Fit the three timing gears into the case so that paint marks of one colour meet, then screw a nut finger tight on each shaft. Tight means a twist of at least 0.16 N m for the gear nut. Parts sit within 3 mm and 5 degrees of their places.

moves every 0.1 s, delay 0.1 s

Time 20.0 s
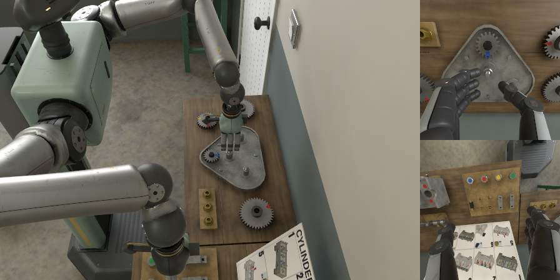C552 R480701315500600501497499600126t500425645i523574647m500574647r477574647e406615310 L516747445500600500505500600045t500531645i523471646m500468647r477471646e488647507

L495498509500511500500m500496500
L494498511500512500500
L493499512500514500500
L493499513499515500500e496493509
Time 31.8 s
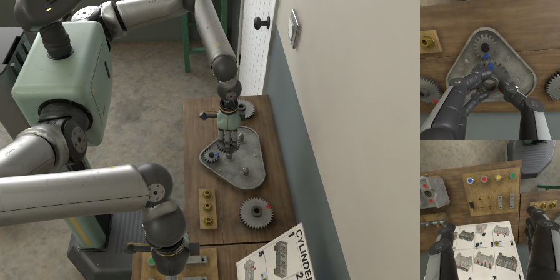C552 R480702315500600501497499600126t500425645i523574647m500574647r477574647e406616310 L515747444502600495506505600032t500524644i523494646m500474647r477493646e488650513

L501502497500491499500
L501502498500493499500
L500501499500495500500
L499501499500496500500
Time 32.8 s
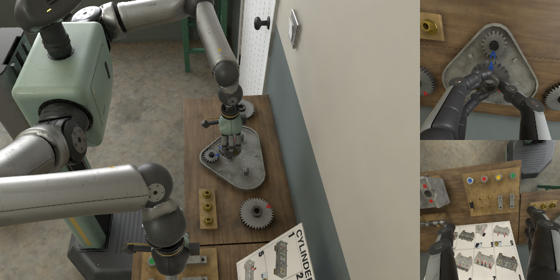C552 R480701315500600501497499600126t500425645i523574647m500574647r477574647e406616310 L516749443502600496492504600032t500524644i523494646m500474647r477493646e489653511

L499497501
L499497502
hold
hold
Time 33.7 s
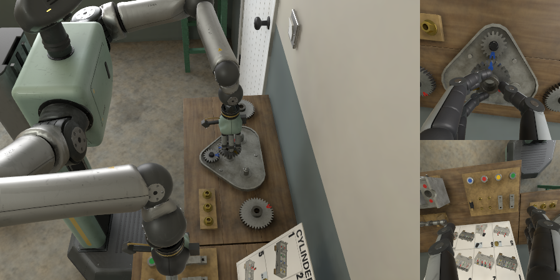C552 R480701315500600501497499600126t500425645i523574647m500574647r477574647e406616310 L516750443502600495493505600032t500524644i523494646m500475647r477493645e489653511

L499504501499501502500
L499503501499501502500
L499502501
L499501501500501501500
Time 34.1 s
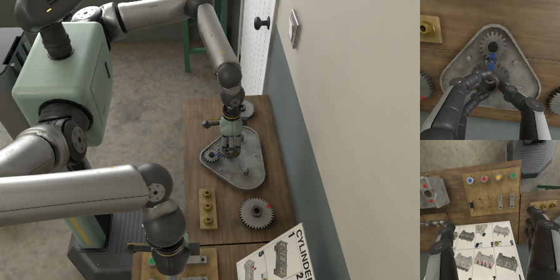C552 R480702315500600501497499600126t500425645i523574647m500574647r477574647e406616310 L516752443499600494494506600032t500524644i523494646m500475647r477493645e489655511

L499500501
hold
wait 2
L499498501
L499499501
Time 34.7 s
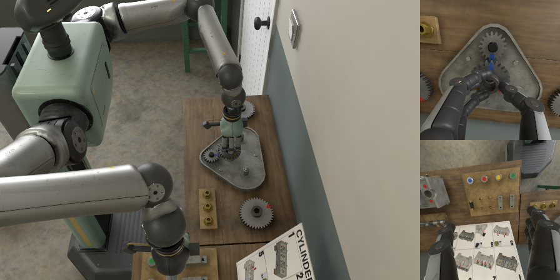C552 R480701315500600501497499600126t500425645i523574647m500574647r477574647e406616310 L516753443498600494494506600032t500524644i523494646m500475647r477493645e490656511

L499500501
L499501501
L499501501
L499501501
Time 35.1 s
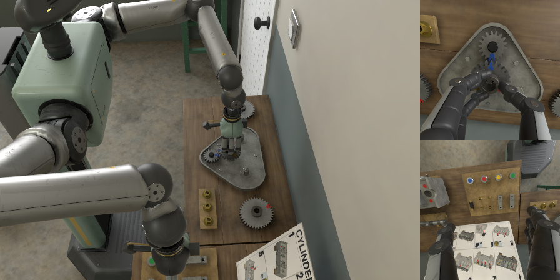C552 R480701315500600501497499600126t500425645i523574647m500574647r477574647e406616310 L516754443498600494494506600032t500524644i523494646m500475647r477493645e490657511

L499500501
L499500501
hold
hold
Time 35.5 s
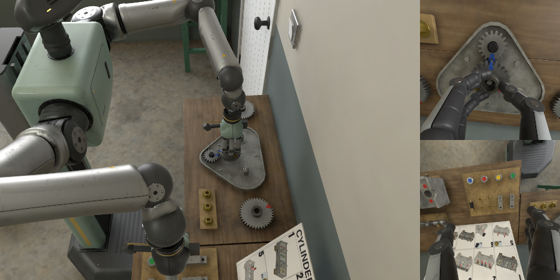C552 R480701315500600501497499600126t500425645i523574647m500574647r477574647e406616310 L516755443498600494494506600032t500524644i523494646m500475647r477493645e490657510

hold
L498498501
L498499501
L498501501
L498502501m500524490r500514493
L498503501
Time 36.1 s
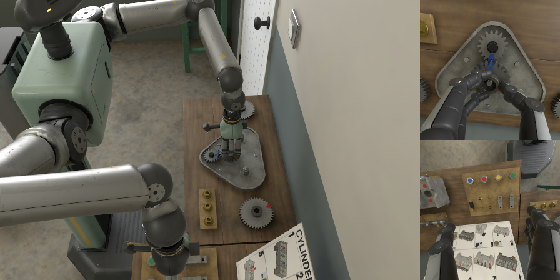C552 R480702315500600501497499600126t500425645i523574647m500574647r477574647e406616310 L516757443498600494494506600032t500524644i523494647m500475647r477493645e490658511

L498502500
L498501500
L498501501
hold
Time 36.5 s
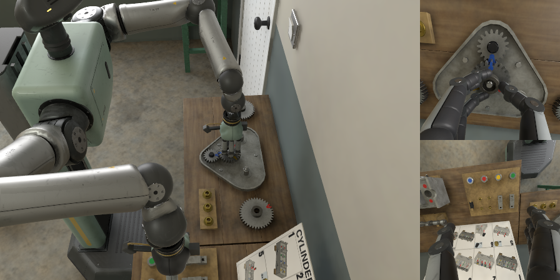C552 R480701315500600501497499600126t500425645i523574647m500574647r477574647e406616310 L516758443498600494494506600031t500524644i523494646m500475647r477493645e490659510

hold
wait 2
L498499501
L498501501
L498502500
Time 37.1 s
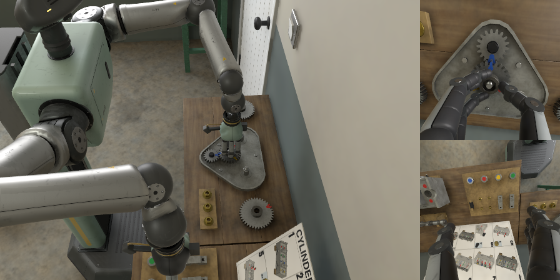C552 R480701315500600501497499600126t500425645i523574647m500574647r477574647e406616310 L516759443498600494494506600031t500524644i523494646m500475647r477493645e490659510

L498502500
L498501501
L498500501
L498500501
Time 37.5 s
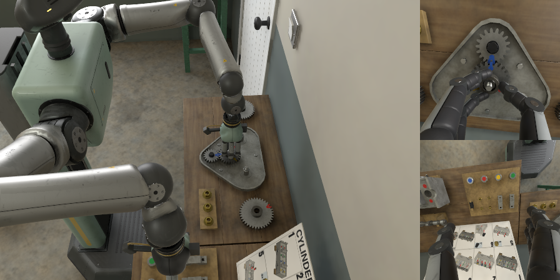C552 R480702315500600501497499600126t500425645i523574647m500574647r477574647e406616310 L516760443498600494494506600031t500524644i523495646m500475647r477493645e490660510

hold
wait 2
L498499500t500486496i500504499m500513496r500507497
Lt500501500i500501500m500501500r500501500
Li500499500m500499500r500499500
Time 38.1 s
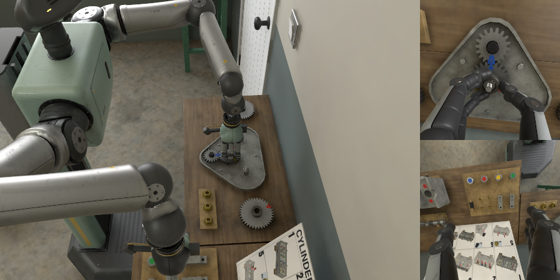C552 R480701315500600501497499600126t500425645i523574647m500574647r477574647e406616310 L516761443498600494494506600032t500524644i523494647m500474647r477493645e490661510

L498498501
Lt500500499i500498500m500499500r500499500
Lm500499500r500499500
Lt500504500i500494500m500496500r500494500
Lt500510500i500486499m500491499r500484500
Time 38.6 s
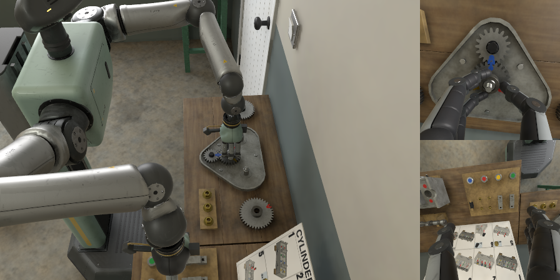C552 R480701315500600501497499600126t500425645i523574647m500574647r477574647e406616310 L516761443498600494494506600038t500527644i523493647m500471647r477491646e490661510

Lt500513501i500476499m500490500r500478500
Lt500514501i500469498m500489500r500470499
Lt500509501i500479500m500494500r500481500
Lt500504500i500491500r500492500
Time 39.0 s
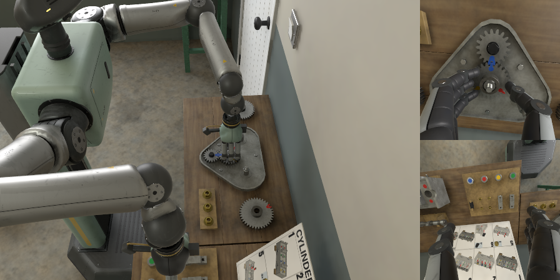C552 R480701315500600501497499600126t500425645i523574647m500574647r477574647e406616310 L516761443498600494495506600062t500540645i523465645m500460647r477463646e490661510

Lt500501500i500499501m500501500r500501501
Lt500498500i500502501m500502500
Lm500503500
Lt500497500m500503500
Lm500503500
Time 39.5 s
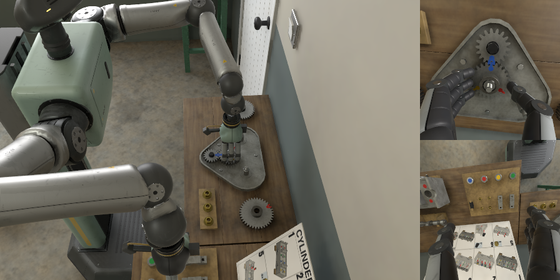C552 R480701315500600501497499600126t500425645i523574647m500574647r477574647e406616310 L516761443498600494494506600060t500540645i523464647m500462647r477464647e490661510

L499497501500501500500t500498500
L499493501500503500500e500493498
L499488501500505500500
L499483502500507499500
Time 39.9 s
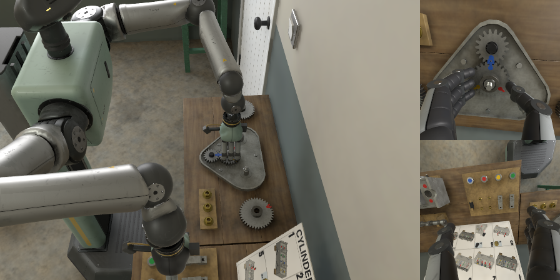C552 R480701315500600501497499600126t500425645i523574647m500574647r477574647e406615310 L516758443498600494499506600057t500538645i523464647m500464647r477464647e490658510

L500479505500509500500
L502475510500511500500
L503476518500513500500
L505479527500515500500
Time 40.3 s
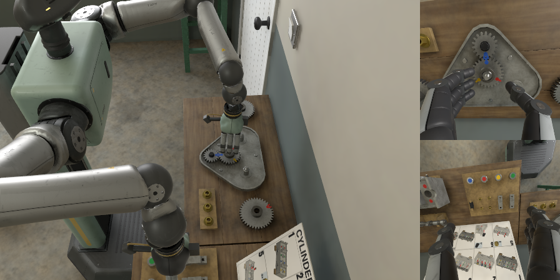C552 R480702315500600501497499600126t500425645i523574647m500574647r477574647e406615310 L517748447497600495515506599057t500538645i523464647m500464647r477464647e488651514

L506485533500516500500e492485520
L507491535500516499500
L509495536500516499500
L510497537500516500500
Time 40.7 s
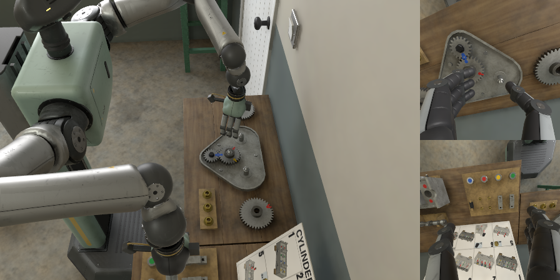C552 R480701315500600501497499600126t500425645i523574647m500574647r477574647e406616310 L521744462497600495539505592057t500538645i523464647m500464647r477464647e485646524

L509499538500516500500
L508500538500516500500e492494516
L507501537500516500500
L506502537500516499500
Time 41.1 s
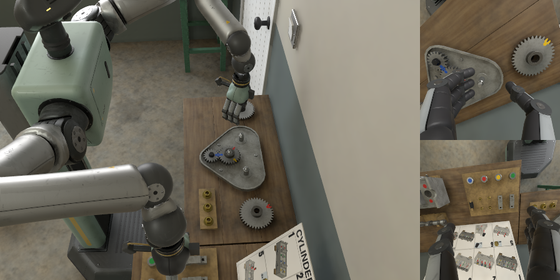C552 R480701315500600501497499600126t500425645i523574647m500574647r477574647e406616310 L525744478496600496560506580057t500538645i523464647m500464647r477464647e481644532

L506504535501516499500
L507506535501516499500
L507507533500516500500
L506508530500514500500
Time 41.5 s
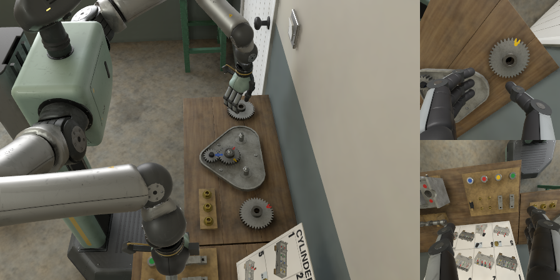C552 R480701315500600501497499600126t500425645i523574647m500574647r477574647e406616310 L528747493496600497578505563057t500538645i523464647m500464647r477464647e478644538

L505509527500512499500
L503510521500510499500e499510508
L501510516500508500500
L501509509500506500500
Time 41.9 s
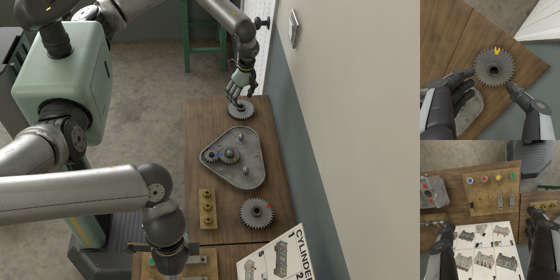C552 R480701315500600501497499600126t500425645i523574647m500574647r477574647e406615310 L530751502496600498587505550057t500538645i523464647m500464647r477464647e477647541

L500506504500504499500
hold
hold
hold
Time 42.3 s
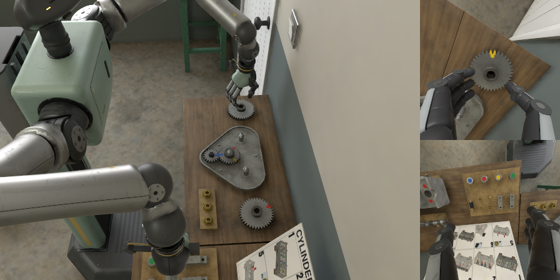C552 R480701315500600501497499600126t500425645i523574647m500574647r477574647e406615310 L531753503496600498588504547057t500538645i523464647m500464647r477464647e477648542

hold
L499502501
L499505501
L499508501
L499511501e504512498
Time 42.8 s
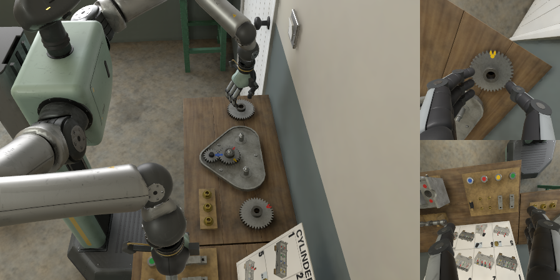C552 R480701315500600501497499600126t500425645i523574647m500574647r477574647e406615310 L531755503496600498588504547057t500538645i523464647m500464647r477464647e477649542

L500513500
L500513501e504515498
L499512501500500500500
L499511501
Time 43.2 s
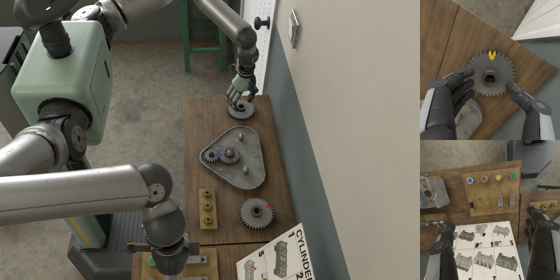C552 R480702315500600501497499600126t500425645i523574647m500574647r477574647e406616310 L531760503496600498588505547057t500538645i523464647m500464647r477464647e478654542

L499509501
L499507501
hold
hold
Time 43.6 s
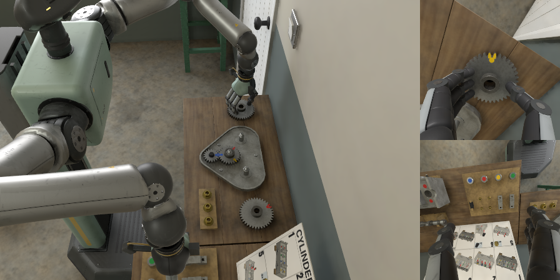C552 R480701315500600500497500600126t500425645i523574647m500574647r477574647e406615310 L531764503496600498588504547056t500538645i523464647m500464647r477464647e479656541

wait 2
Lt500498500i500502500m500502500r500502500
Lt500495500i500505500m500505500r500505500
Li500505500m500505500
Lt500495500i500505500m500505500r500505500
Lt500495500i500505500m500506500r500505500
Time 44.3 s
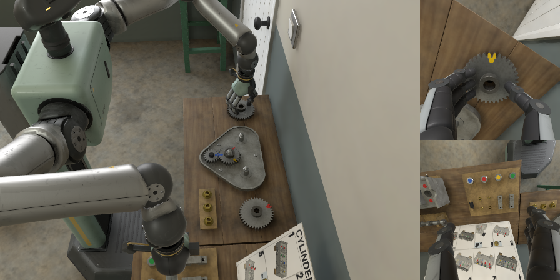C552 R480701315500600501497499600126t500425645i523574647m500574647r477574647e406615310 L531764503496600498588504547049t500535645i523468647m500468647r477468647e479656541

Lt500495500i500505500m500506500r500505500
Lt500495500i500505500m500506500r500505500
Lt500495500i500505500m500506500r500505500
Lt500495500i500505500m500501500r500505500
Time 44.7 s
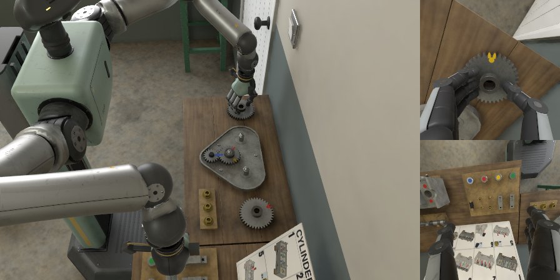C552 R480701315500600501497499600126t500425645i523574647m500574647r477574647e406615310 L531764503496600498588504547040t500531645i523474647m500473647r477474647e479656541

Lt500494500i500505500r500505500
Lt500494500i500505500r500505500
Lt500494500i500505500r500505500
Lt500500499i500505500r500505500
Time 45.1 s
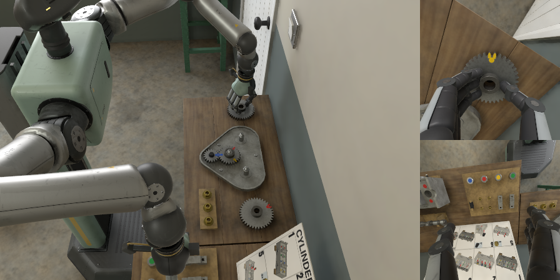C552 R480701315500600501497499600126t500425645i523574647m500574647r477574647e406615310 L531764503496600498588504547035t500526645i523480647m500473647r477479647e479656541

Li500505500r500505500
L498500500500500501500i500505500r500505500
Li500505500r500505500
Li500505500r500505500
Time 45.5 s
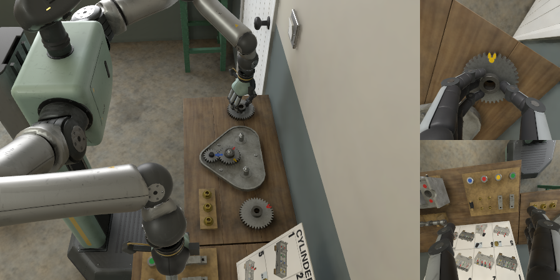C552 R480701315500600501497499600126t500425645i523574647m500574647r477574647e406615310 L531764503495600498588505547036t500527645i523485647m500473647r477485647e479656541

Lt500501500i500505500r500505500
Li500503500r500505500
Li500500499r500505500
L500500501r500506499
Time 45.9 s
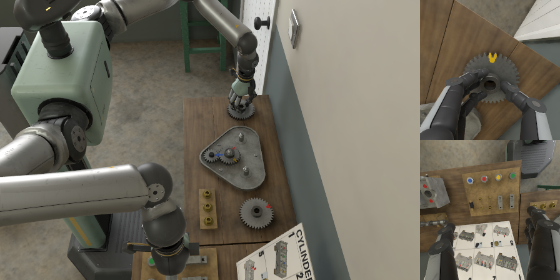C552 R480701315500600501497499600126t500425645i523574647m500574647r477574647e406615310 L531764503495600498588505547037t500528645i523488647m500474647r477490647e479656541

Li500502499m500502499r500501499
L500499501t500488497i500509498m500508498r500506497
L500498501t500477492i500515495m500514496r500512494
L499495501t500470487i500518492m500518494r500516492
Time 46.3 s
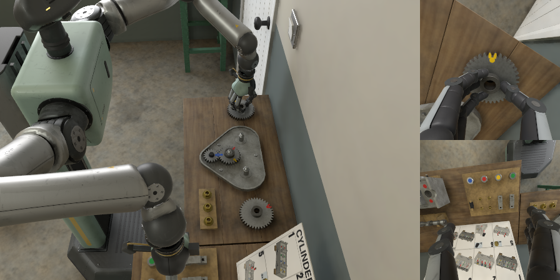C552 R480701315500600501497499600126t500425645i523574647m500574647r477574647e406615310 L531764503495600498588505547033t500526644i523489647m500475647r477492646e479656541

L499492500m500518494
L499490500t500471487i500512495m500520494r500517493
L499488500r500517492
L499488501m500521493
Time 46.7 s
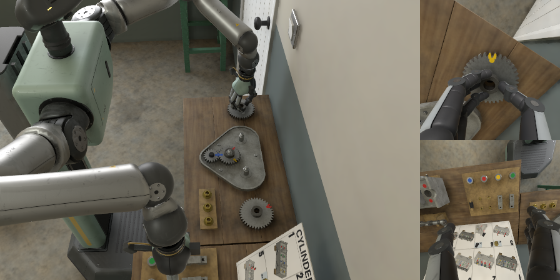C552 R480701315500600500497500600126t500425645i523574647m500574647r477574647e406616310 L531762503495600498588505547031t500524644i523495645m500475647r477493646e479655541

L499485500
L499487500
L499491500
hold
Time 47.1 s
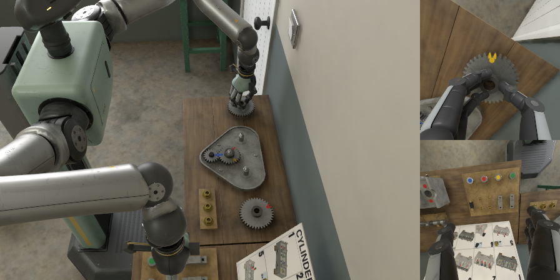C552 R480701315500600500497500600126t500425645i523574647m500574647r477574647e406615310 L531759503495600498588505547031t500524644i523495646m500475647r477493646e478653542

hold
hold
L499493500
L499490500500499500500
L499486499
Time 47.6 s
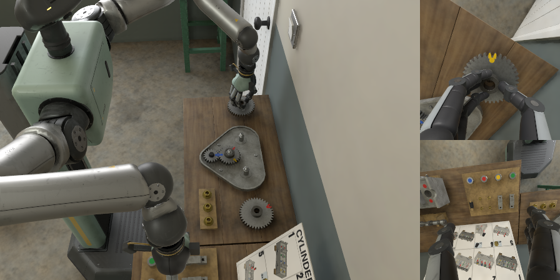C552 R480701315500600500497500600126t500425645i523574647m500574647r477574647e406615310 L531757503495600498588505547031t500524644i523495646m500475647r477493646e478653542

L499484498
L499482495500499500500
L498481492
L499481487500499500500
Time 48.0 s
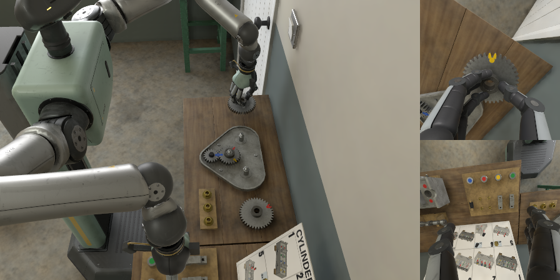C552 R480701315500600500497500600126t500425645i523574647m500574647r477574647e406616310 L531752501495600498587505548031t500524644i523495645m500475647r477493646e478650541

L500482482i500509496
L499483477500498500500
L499484474i500505498m500522492
L499486471499498500500
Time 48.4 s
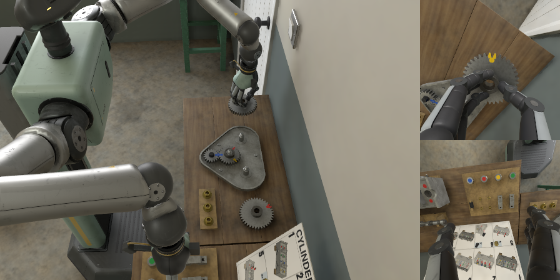C552 R480701315500600500497500600126t500425645i523574647m500574647r477574647e406616310 L531746491495600498586505550031t500523644i523497645m500475647r477493646e480647536

L500489471
L500491471500498500500
L499492471500498500500e509497477
L498493470499498500500
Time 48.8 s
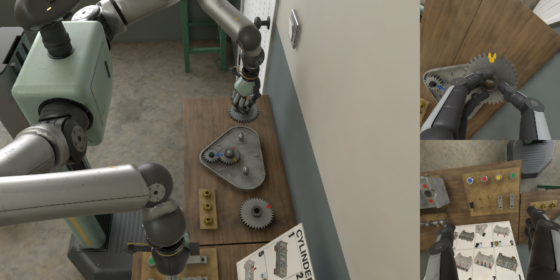C552 R480701315500600500497500600126t500425645i523574647m500574647r477574647e406615310 L531743478495600498585506553031t500523644i523497645m500474647r477493646e483647528

L498493470
L498495470499498500500
L499495471
L499496470500498500500
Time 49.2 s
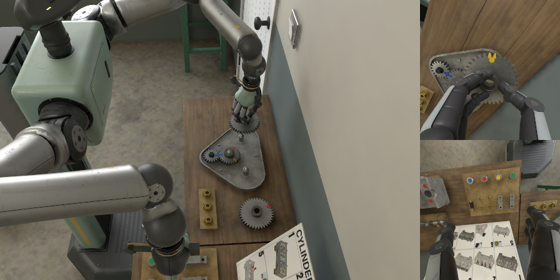C552 R480702315500600501497499600126t500425645i523574647m500574647r477574647e406615310 L531742465495600497583506555031t500523644i523497645m500474647r477493646e486647519

L499497471
L499497470500498500500i500504498m500523491r500517491e505502471
L499496470499498500500e503496470
L498497472e502494470
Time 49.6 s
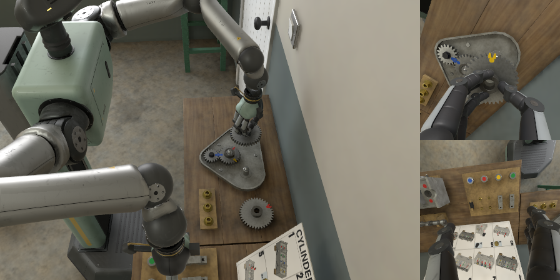C552 R480702315500600500497500600126t500425645i523574647m500574647r477574647e406616310 L531743451494600497581507558031t500523644i523497645m500475647r477493646e489648507

L498498472499499500500
L498500472499498500500
L499501472500498500500
L499501475500498500500
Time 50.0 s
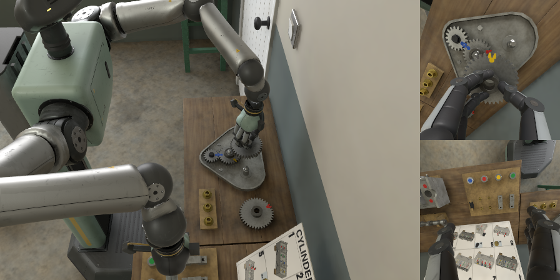C552 R480701315500600500497500600126t500425645i523574647m500574647r477574647e406616310 L531744438494600496580507559031t500523644i523497645m500475647r477493646e489649495

L498500477
L498500481499499500500
L498501484i500503499
L499502487500499500500
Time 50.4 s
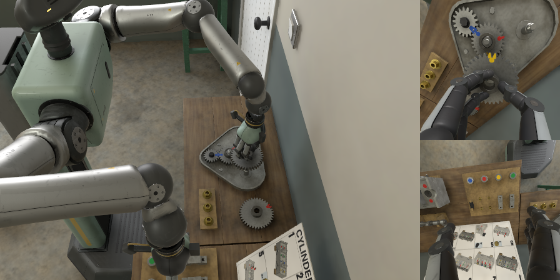C552 R480702315500600500497500600126t500425645i523574647m500574647r477574647e406616310 L531746429493600496579508561031t500523644i523497645m500475647r477493646e489652487

L499501490
L499500493500499499500
L499500495
L499498498
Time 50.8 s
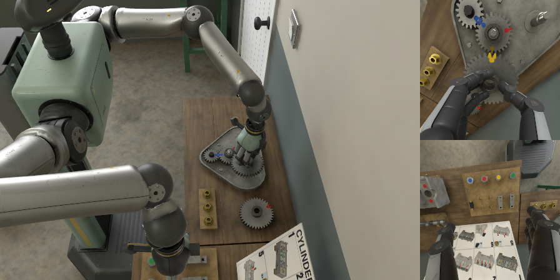C552 R480702315500600501497499600126t500425645i523574647m500574647r477574647e406616310 L531749425494600496578507562031t500523644i523498645m500475647r477493646e489654482

hold
hold
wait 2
L498498501500500501500
L498499501
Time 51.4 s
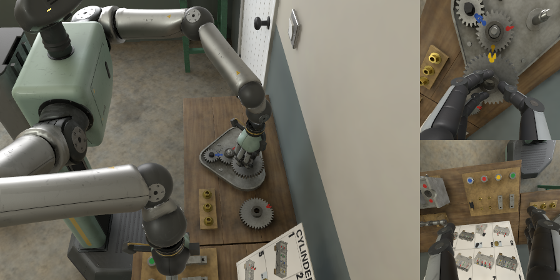C552 R480701315500600501497499600126t500425645i523574647m500574647r477574647e406616310 L531749425493600496578508562031t500523644i523498645m500475647r477493646e489654482

L498501501501500502500i500502499m500524490
L499501501501500502500
L499502500501500502500
L499502501501500502500
